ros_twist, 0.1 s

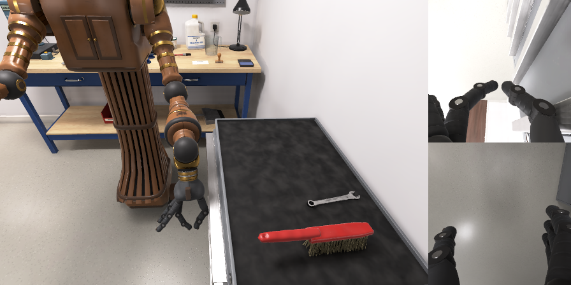R 700 -238 245, 0 0 -100, 0 100 0, 126, tips 0 -75 145, 23 74 147, 0 74 147, -23 74 147. L 761 394 79, 53 6 -85, -2 100 5, 4, tips 0 12 145, 23 -102 129, 0 -10 147, -23 -98 133. Camera 1133 427 708, -77 6 -63, 6 100 2

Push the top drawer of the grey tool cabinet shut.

right_twist: {linear: {x: 0.002, y: 0.006, z: -0.004}, angular: {x: 0.00, y: 0.00, z: 0.00}}
right_gripper: {position: 0.126}
right_thumb: {thumb_x: 0.000, thumb_y: 0.000, thumb_z: 0.000}
right_index: {index_x: 0.000, index_y: 0.000, index_z: 0.000}
right_middle: {middle_x: 0.000, middle_y: 0.000, middle_z: 0.000}
right_ring: {ring_x: 0.000, ring_y: 0.000, ring_z: 0.000}
left_twist: {linear: {x: -0.001, y: 0.026, z: 0.003}, angular: {x: 0.00, y: 0.00, z: 0.00}}
left_gripper: {position: 0.005}
left_thumb: {thumb_x: 0.000, thumb_y: 0.000, thumb_z: 0.000}
left_index: {index_x: 0.000, index_y: 0.000, index_z: 0.000}
left_middle: {middle_x: 0.000, middle_y: 0.000, middle_z: 0.000}
left_ring: {ring_x: 0.000, ring_y: 0.000, ring_z: 0.000}
